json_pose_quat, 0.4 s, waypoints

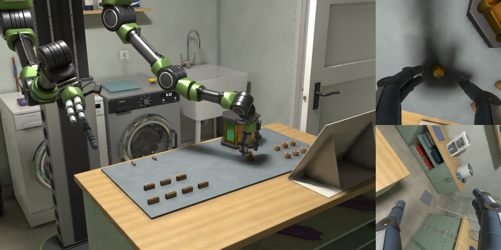R 845 -224 1214, 80 -4 -59, 53 -41 74, 126, tips 0 -75 146, 12 74 147, -12 74 147. L 628 554 904, 0 0 -100, -24 97 0, 58, tips 0 38 145, 12 -37 147, -12 -37 147. Base. Camera 1840 -537 1573, -80 51 -32, 54 84 -2
{"right": {"position": [0.845, -0.224, 1.214], "rotation": [0.259, 0.755, 0.475, 0.370], "gripper": 0.126, "thumb": [0.000, -0.075, 0.146], "index": [0.012, 0.074, 0.147], "middle": [-0.012, 0.074, 0.147]}, "left": {"position": [0.628, 0.554, 0.904], "rotation": [0.000, 0.119, -0.993, 0.001], "gripper": 0.058, "thumb": [0.000, 0.038, 0.145], "index": [0.012, -0.037, 0.147], "middle": [-0.012, -0.037, 0.147]}, "base": [0.000, 0.000, 0.000]}

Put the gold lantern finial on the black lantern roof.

{"right": {"position": [0.845, -0.223, 1.214]}, "left": {"position": [0.628, 0.554, 0.886], "rotation": [0.001, 0.117, -0.993, 0.001], "thumb": [0.000, 0.039, 0.145]}}
